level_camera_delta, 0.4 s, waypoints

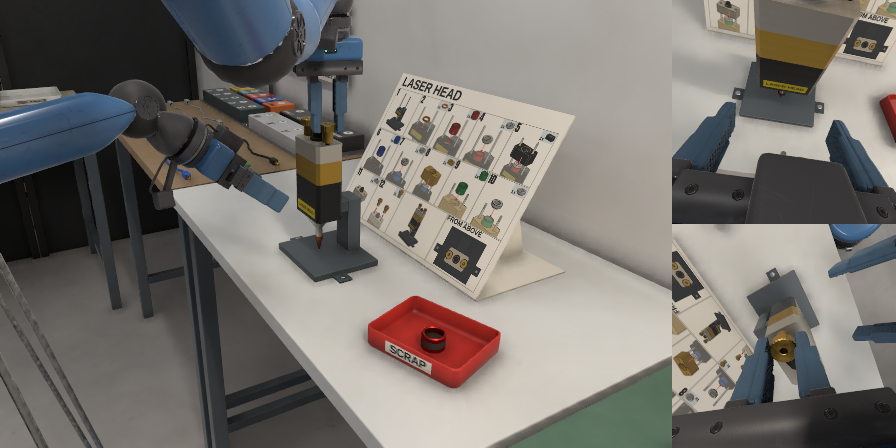R -12 210 851, 0 100 0, -98 0 -20, 25. L -110 310 828, 67 64 38, 49 0 -87, 94. Base. Camera 453, 0 40 91, 100 0 0

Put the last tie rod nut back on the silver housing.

R502502499500611500491 L500500500 B500500500
